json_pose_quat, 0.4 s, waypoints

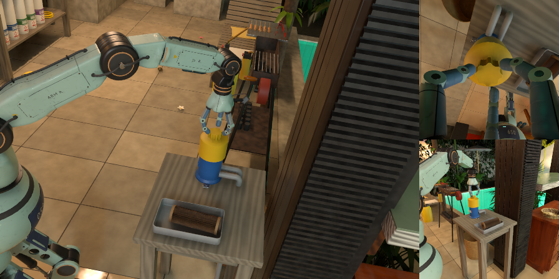R 622 193 225, 0 0 -100, -42 -91 0, 50, tips 0 -33 146, 33 8 146, -22 24 146. Camera 344 -848 953, 20 79 -59, 98 -15 12
{"arm": {"position": [0.622, 0.193, 0.225], "rotation": [0.002, -0.977, 0.212, -0.001], "gripper": 0.050, "thumb": [0.000, -0.033, 0.146], "index": [0.033, 0.008, 0.146], "middle": [-0.022, 0.024, 0.146]}}

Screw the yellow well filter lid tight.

{"arm": {"position": [0.593, 0.185, 0.287], "rotation": [0.039, -0.975, 0.207, -0.068], "gripper": 0.083, "thumb": [0.000, -0.049, 0.146], "index": [0.043, 0.023, 0.147], "middle": [-0.042, 0.025, 0.146]}}
